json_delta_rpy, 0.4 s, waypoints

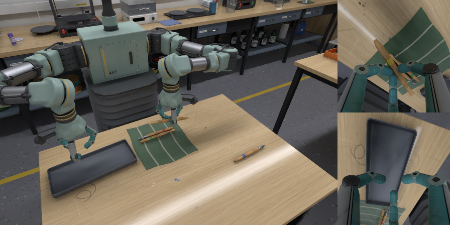R 430 -269 76, 0 0 -100, -97 26 0, 37, tips 0 -27 133, 23 13 133, -23 13 133. L 420 90 66, 0 0 -100, 97 -26 0, 10, tips 0 18 133, 8 -6 131, -8 -6 131. Base. Camera 1013 -231 628, -70 37 -61, 47 88 0

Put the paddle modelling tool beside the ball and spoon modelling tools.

{"right": {"position": {"x": -0.2, "y": 0.0, "z": -0.5}, "thumb": {"thumb_x": 0.0, "thumb_y": 0.1, "thumb_z": 0.0}, "index": {"index_x": -0.1, "index_y": -0.3, "index_z": 0.2}, "middle": {"middle_x": -0.2, "middle_y": 0.0, "middle_z": 0.0}}, "left": {"position": {"x": -28.2, "y": -45.4, "z": -2.8}, "rotation": {"roll": 0.3, "pitch": 0.1, "yaw": 12.9}, "grip": 0.00, "thumb": {"thumb_x": 0.0, "thumb_y": -3.5, "thumb_z": -2.1}, "index": {"index_x": -0.6, "index_y": 2.5, "index_z": -0.8}, "middle": {"middle_x": 0.9, "middle_y": 2.9, "middle_z": -0.9}}, "base": {"forward": 0.0, "left": 0.1, "turn_left": 0.0}}
